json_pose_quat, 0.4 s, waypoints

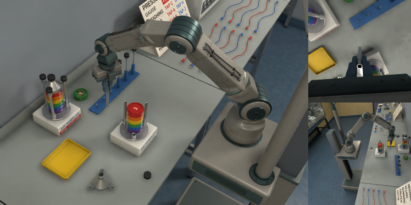R 615 124 213, 0 0 -100, -40 -91 0, 11. Base. Camera -51 996 1249, 32 -63 -71, -85 -52 8
{"arm": {"position": [0.615, 0.124, 0.213], "rotation": [0.001, -0.979, 0.206, 0.001], "gripper": 0.011}, "base": [0.000, 0.000, 0.000]}

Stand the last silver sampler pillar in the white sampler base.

{"arm": {"position": [0.532, 0.210, 0.220], "rotation": [0.000, -0.934, 0.356, -0.002], "gripper": 0.000}}
